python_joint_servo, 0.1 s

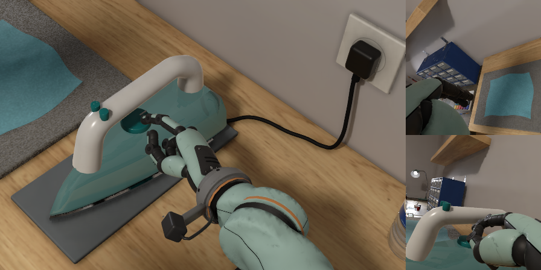R joints 26 55 -25 100 68 -21 39, 576 -228 97, 33 65 -68, 91 -3 42, 0, tips 28 66 79, 24 90 102, 4 33 54. L joints 110 49 -67 97 110 -109 107, 540 55 353, 0 0 -100, -100 0 0, 81, tips 13 10 103, 18 -89 104, 3 -90 105. Torso joints 230. Camera 124 -258 692, 64 -5 -77, -2 -100 5
right.servo_j([0.451, 0.966, -0.436, 1.746, 1.184, -0.364, 0.674])
right.gripper.move(0.000)
right.move_thumb(0.028, 0.066, 0.079)
right.move_index(0.024, 0.090, 0.102)
right.move_middle(0.004, 0.033, 0.054)
left.servo_j([1.917, 0.851, -1.170, 1.691, 1.918, -1.910, 1.866])
left.gripper.move(0.081)
left.move_thumb(0.013, 0.010, 0.103)
left.move_index(0.018, -0.089, 0.104)
left.move_middle(0.003, -0.090, 0.105)
torso.move(0.230)

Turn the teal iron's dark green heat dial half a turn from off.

right.servo_j([0.426, 1.113, -0.436, 1.802, 1.319, -0.310, 0.631])
right.move_thumb(0.028, 0.066, 0.080)
right.move_index(0.024, 0.092, 0.102)
left.servo_j([1.917, 0.851, -1.170, 1.690, 1.917, -1.909, 1.865])
